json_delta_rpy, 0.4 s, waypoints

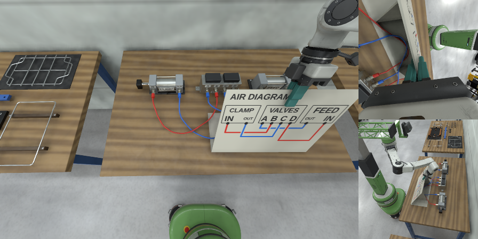R 702 -158 1089, -50 0 -86, -86 0 50, 7. Base. Head 0 69. Camera 498 195 1456, 36 0 -93, 0 -100 0

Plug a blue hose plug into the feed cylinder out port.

{"arm": {"position": {"x": 10.9, "y": 1.5, "z": 1.4}, "rotation": {"roll": 0.1, "pitch": -0.2, "yaw": -0.1}, "grip": 0.00}, "base": {"forward": 0.1, "left": 0.0, "turn_left": 0.0}}
